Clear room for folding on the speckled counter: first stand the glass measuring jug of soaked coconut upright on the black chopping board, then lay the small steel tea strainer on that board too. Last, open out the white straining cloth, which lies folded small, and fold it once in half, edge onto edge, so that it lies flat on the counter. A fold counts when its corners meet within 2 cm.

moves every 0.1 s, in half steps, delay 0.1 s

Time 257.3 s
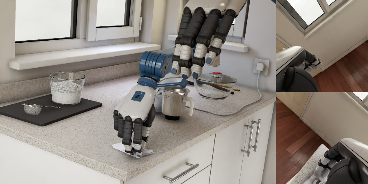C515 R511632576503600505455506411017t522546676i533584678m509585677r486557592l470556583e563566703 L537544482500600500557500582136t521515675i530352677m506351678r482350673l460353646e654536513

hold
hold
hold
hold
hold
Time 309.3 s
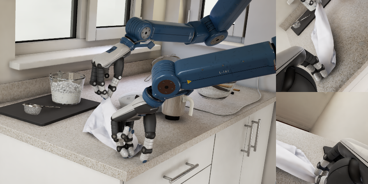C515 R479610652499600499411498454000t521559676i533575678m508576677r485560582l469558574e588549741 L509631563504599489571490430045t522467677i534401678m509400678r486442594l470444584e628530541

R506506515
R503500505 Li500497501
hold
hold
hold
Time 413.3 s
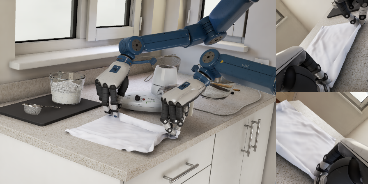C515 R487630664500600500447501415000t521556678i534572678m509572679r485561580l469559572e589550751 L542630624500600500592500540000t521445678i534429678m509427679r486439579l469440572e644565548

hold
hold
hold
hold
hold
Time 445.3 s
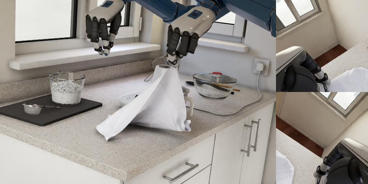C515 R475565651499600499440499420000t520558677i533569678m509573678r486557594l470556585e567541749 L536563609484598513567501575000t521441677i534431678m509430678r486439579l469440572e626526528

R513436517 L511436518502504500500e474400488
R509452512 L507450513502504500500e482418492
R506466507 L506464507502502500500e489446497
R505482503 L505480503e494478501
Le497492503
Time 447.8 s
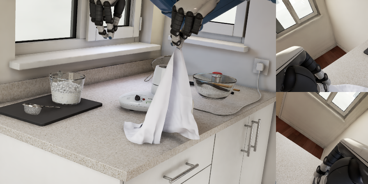C515 R477553655500600500440500420000t520558677i533569678m509573678r486557594l470556585e565538750 L537550612484598515568500573000t521441677i534431678m509430678r486439579l469440572e621503525

hold
hold
hold
hold
hold
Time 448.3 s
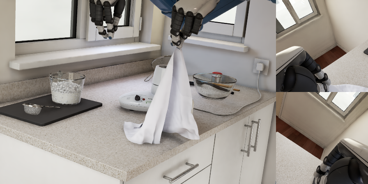C515 R477553655500600500440500420000t520558677i533569678m509573678r486557594l470556585e565538750 L537550612484598515568500573000t521441677i534431678m509430678r486439579l469440572e621503525

hold
hold
hold
hold
hold
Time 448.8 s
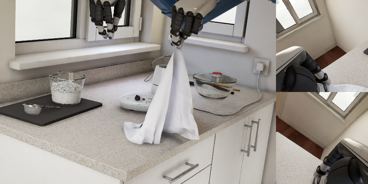C515 R477553655500600500440500420000t520558677i533569678m509573678r486557594l470556585e565538750 L537550612484598515568500573000t521441677i534431678m509430678r486439579l469440572e621503525

hold
hold
hold
hold
hold
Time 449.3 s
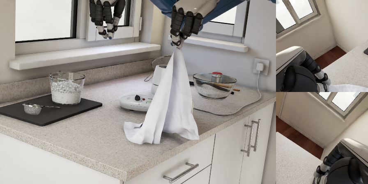C515 R477553655500600500440500420000t520558677i533569678m509573678r486557594l470556585e565538750 L537550612484598515568500573000t521441677i534431678m509430678r486439579l469440572e621503525

hold
hold
hold
hold
hold
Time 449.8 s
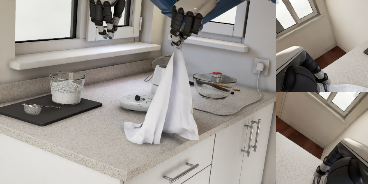C515 R477553655500600500440500420000t520558677i533569678m509573678r486557594l470556585e565538750 L537550612484598515568500573000t521441677i534431678m509430678r486439579l469440572e621503525

hold
hold
hold
hold
hold
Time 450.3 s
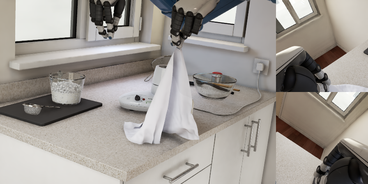C515 R477553655500600500440500420000t520558677i533569678m509573678r486557594l470556585e565538750 L537550612484598515568500573000t521441677i534431678m509430678r486439579l469440572e621503525

hold
hold
hold
hold
hold
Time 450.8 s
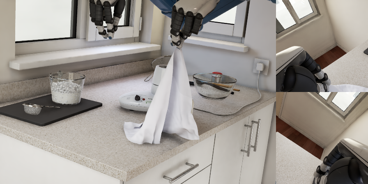C515 R477553655500600500440500420000t520558677i533569678m509573678r486557594l470556585e565538750 L537550612484598515568500573000t521441677i534431678m509430678r486439579l469440572e621503525

hold
hold
hold
hold
hold
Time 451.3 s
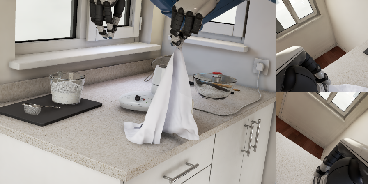C515 R477553655500600500440500420000t520558677i533569678m509573678r486557594l470556585e565538750 L537550612484598515568500573000t521441677i534431678m509430678r486439579l469440572e621503525

hold
hold
hold
hold
hold
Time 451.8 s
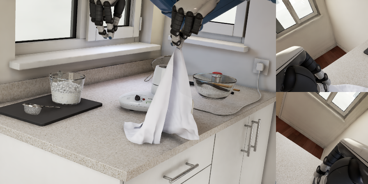C515 R477553655500600500440500420000t520558677i533569678m509573678r486557594l470556585e565538750 L537550612484598515568500573000t521441677i534431678m509430678r486439579l469440572e621503525

hold
hold
hold
hold
hold
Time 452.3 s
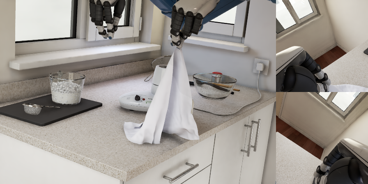C515 R477553655500600500440500420000t520558677i533569678m509573678r486557594l470556585e565538750 L537550612484598515568500573000t521441677i534431678m509430678r486439579l469440572e621503525

hold
hold
hold
hold
hold
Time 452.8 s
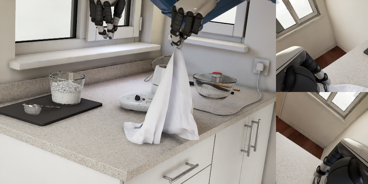C515 R477553655500600500440500420000t520558677i533569678m509573678r486557594l470556585e565538750 L537550612484598515568500573000t521441677i534431678m509430678r486439579l469440572e621503525

hold
hold
hold
hold
hold
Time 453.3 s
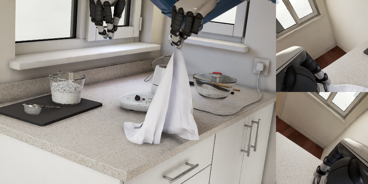C515 R477553655500600500440500420000t520558677i533569678m509573678r486557594l470556585e565538750 L537550612484598515568500573000t521441677i534431678m509430678r486439579l469440572e621503525

hold
hold
R504502501t501501500i502507502m500501500 L496506491500502500500
R504510499t501493500i502512501m500509500 L484516479500504500500
R506520499500498500500t501481500i503520502m500515500 L473526466500506500500
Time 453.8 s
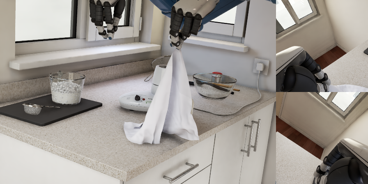C515 R478553655500600500440500420000t520558677i533572679m509574678r486557594l470556585e565538750 L536551611484598515569500573000t521441677i534431678m509430678r486439579l469440572e621503524

R507526496500496500500t501477500i500519499m500521500 L468534456500508500500
R510532498t501483499i499518500m500518500 L465542453500508500500e515508480
R510534498500498502500t500492499i499512499 L463548452498508500500
R512536499500496500500 L463548454498510500500
R512538497 L465550453499510502500e518542491
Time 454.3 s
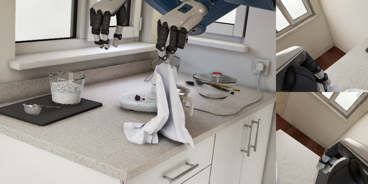C515 R479562654500600501442501418044t521534676i534599679m509600678r486557594l470556585e568540750 L526562599487598515574499567000t521441677i534431678m509430678r486439579l469440572e625505519

R512540497498498500500 L466554455499510502500e520560497
R513540495499498502500 L469560458498510500500e517556502
R516542496500496502500 L469562458498510500500e517562508
R516542496 L469562460498510500500e515560511
R517544494500498500500 L470564462496510501500
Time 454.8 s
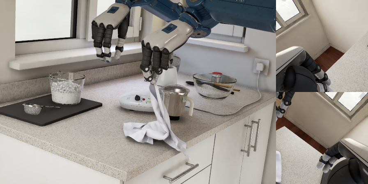C515 R481574653500600501445501417046t521533676i534600678m509600678r486557594l470556585e573544750 L516578587491599515581499559000t521441677i534431678m509430678r486439579l469440572e630518518

R517544494498498500500 L470564462496510501500
R517546494498498500500 L470562464496508501500e507546521
R517550494498498500500 L473564466496508501500e507552527
R518552491500496500500 L474568470496508501500
R518554491 L473568468494508501500
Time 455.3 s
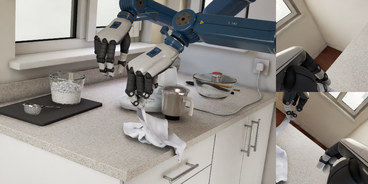C515 R485587651500600500447500415046t521533676i534600678m509600678r486557594l470556585e578548749 L508596577495599512586498552000t521441677i534431678m509430678r486439579l469440572e632529522

R520554491498498500500 L474568470494508501500e499544535
R521554493499498502500 L476570471494508501500e500548541
R521554493500496502500 L479572474494506501500e494534541
R520554491 L480568476494506501500
R519552493500498500500 L482564478494504501500
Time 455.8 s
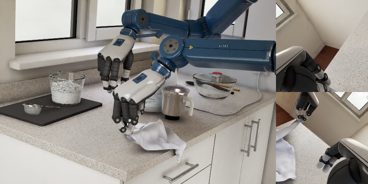C515 R490603648500600501449501414046t521533676i534600678m509600678r486557594l470556585e583552748 L501616569498600508589498545000t521441677i534431678m509430678r486439579l469440572e632537530

R517542496 L485556483497502503500
R514528497500498500500 L491540488497502503500
R512518497 L496526491
R508508498 L500510498
L504502501499500502500
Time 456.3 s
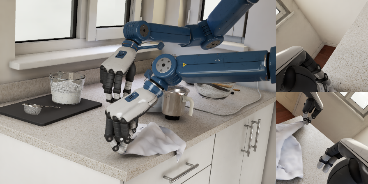C515 R492613647501600501450501413046t521533676i534600678m509600678r486557594l470556585e586555747 L497628565499600505590499543000t521441677i534431678m509430678r486439579l469440572e630541537

hold
hold
hold
hold
hold
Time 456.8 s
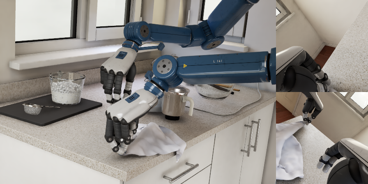C515 R493613647501600501450501413046t521533676i534600678m509600678r486557594l470556585e587555747 L497628565498600505590500543000t521441677i534431678m509430678r486439579l469440572e630542537

hold
hold
hold
hold
hold
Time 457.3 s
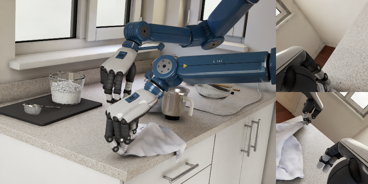C515 R493613647501600501450501413046t521533676i534600678m509600678r486557594l470556585e587555747 L497628565498600505590500543000t521441677i534431678m509430678r486439579l469440572e630542537

hold
hold
hold
hold
hold
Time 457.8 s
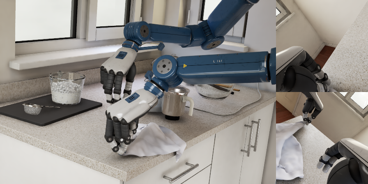C515 R493613647501600501450501413046t521533676i534600678m509600678r486557594l470556585e587555747 L497628565498600505590500543000t521441677i534431678m509430678r486439579l469440572e630542537

hold
hold
hold
hold
hold
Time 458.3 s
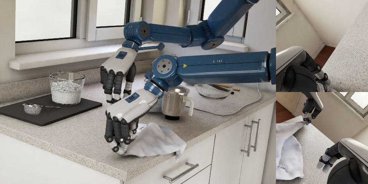C515 R493613647501600501450501413046t521533676i534600678m509600678r486557594l470556585e587555747 L497628565498600505590500543000t521441677i534431678m509430678r486439579l469440572e630542537

hold
hold
hold
hold
hold
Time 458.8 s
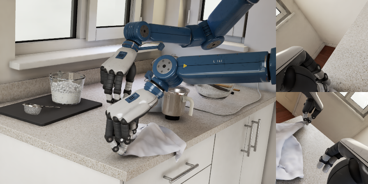C515 R493613647501600501450501413046t521533676i534600678m509600678r486557594l470556585e587555747 L497628565498600505590500543000t521441677i534431678m509430678r486439579l469440572e630542537

hold
hold
hold
hold
hold
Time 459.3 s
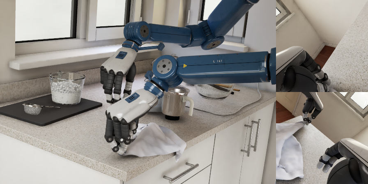C515 R493613647501600501450501413046t521533676i534600678m509600678r486557594l470556585e587555747 L497628565498600505590500543000t521441677i534431678m509430678r486439579l469440572e630542537

hold
hold
hold
hold
hold
